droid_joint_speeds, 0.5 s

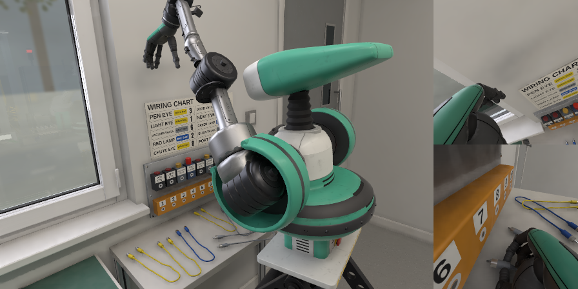R joints 79 42 -117 84 -140 82 -1, 532 -351 11, 50 -12 -86, -24 -97 0, 2, tips 17 33 107, 19 57 108, 6 45 65, -10 42 58, -21 41 53. L joints 142 -17 -85 9 -90 100 -154, 515 -20 690, 3 0 -100, -100 0 -3, 96, tips 15 12 123, 21 -106 124, 4 -106 125, -13 -107 122, -28 -104 102. Torso joints 319. Base. Camera -227 649 666, 60 -75 -27, -79 -61 -5

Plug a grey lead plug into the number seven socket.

[0.00, 0.00, 0.00, 0.00, 0.00, 0.00, 0.00, 1.00, 0.000, 0.002, -0.002, 0.000, 0.000, 0.000, 0.000, -0.001, -0.003, -0.002, 0.002, -0.003, -0.001, 0.002, -0.003, 0.00, 0.00, 0.00, 0.00, 0.00, 0.00, 0.00, 0.00, 0.000, 0.000, 0.000, 0.000, 0.000, 0.000, 0.000, 0.000, 0.000, 0.000, 0.000, 0.000, 0.000, 0.000, 0.000, 0.000, 0.000, 0.000, 0.000]
